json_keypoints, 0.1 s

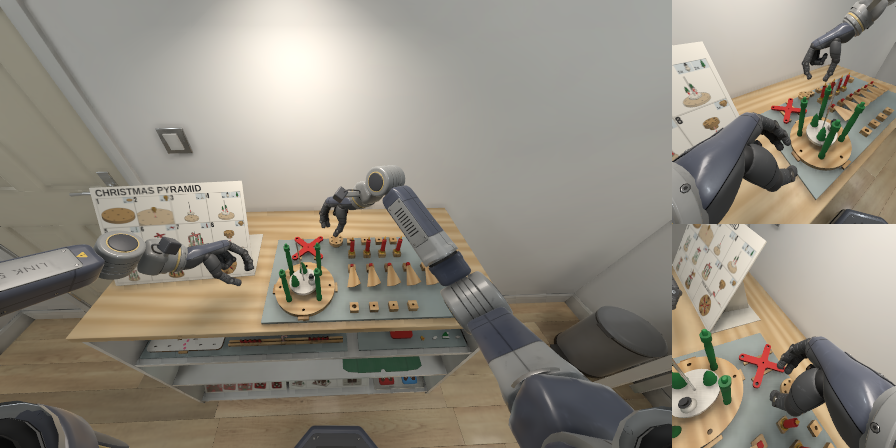R 607 20 155, -16 22 -96, 79 61 1, 34, tips 15 22 124, 24 71 125, 6 71 126, -10 40 66, -21 39 60. L 452 241 141, -15 -55 -82, -96 27 0, 31, tips 15 -24 124, 24 -70 125, 6 -70 125, -10 -40 66, -21 -39 60. Base. Camera 118 2 614, 74 0 -67, 1 -100 0
{"right": {"points": [625.7, -6.6, 270.2, 585.9, 3.4, 154.3, 628.3, 36.1, 154.9], "thumb": [15.4, 22.4, 124.3], "index": [23.9, 71.0, 125.2], "middle": [6.2, 70.9, 125.6], "ring": [-10.2, 40.0, 66.0], "little": [-21.0, 39.2, 59.8]}, "left": {"points": [470.5, 307.3, 239.1, 427.8, 247.7, 140.8, 477.0, 234.0, 141.0], "thumb": [14.6, -23.8, 124.3], "index": [23.8, -69.8, 125.0], "middle": [6.2, -70.0, 125.3], "ring": [-10.0, -40.5, 66.1], "little": [-21.3, -39.1, 59.7]}, "base": [0.0, 0.0, 0.000]}

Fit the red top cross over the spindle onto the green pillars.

{"right": {"points": [638.8, 19.4, 258.8, 606.0, 16.9, 140.3, 646.1, 52.0, 140.5], "thumb": [15.5, 22.3, 124.3], "ring": [-10.2, 39.9, 66.0], "little": [-21.7, 39.3, 59.3]}, "left": {"points": [470.6, 307.3, 239.1, 428.0, 247.7, 140.7, 477.2, 234.1, 140.9], "thumb": [14.7, -23.7, 124.4], "index": [23.8, -69.9, 125.0], "middle": [6.1, -70.1, 125.3], "ring": [-10.1, -40.6, 65.9], "little": [-21.1, -39.1, 59.9]}}
